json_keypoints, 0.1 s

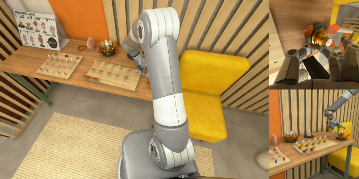R 562 -74 95, -25 -49 -83, -36 -75 55, 0, tips 0 -11 175, 30 95 177, 0 9 177, -30 99 175. Base. Head -10 56. Camera 10 144 771, 55 -10 -83, -17 -98 0
{"arm": {"points": [591.7, -14.5, 194.7, 565.7, -66.1, 89.0, 558.5, -81.1, 100.1], "thumb": [0.0, -10.7, 175.1], "index": [30.3, 94.6, 176.6], "middle": [0.0, 9.5, 177.2], "ring": [-30.3, 99.2, 174.8]}, "base": [0.0, 0.0, 0.000], "head": [-0.175, 0.976]}

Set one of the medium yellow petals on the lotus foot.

{"arm": {"points": [589.8, -15.1, 190.7, 563.6, -66.7, 85.1, 556.4, -81.7, 96.1], "thumb": [0.0, -3.4, 171.9], "index": [30.3, 94.5, 176.6], "middle": [0.0, -3.0, 171.6], "ring": [-30.3, 98.8, 175.0]}, "head": [-0.177, 0.976]}
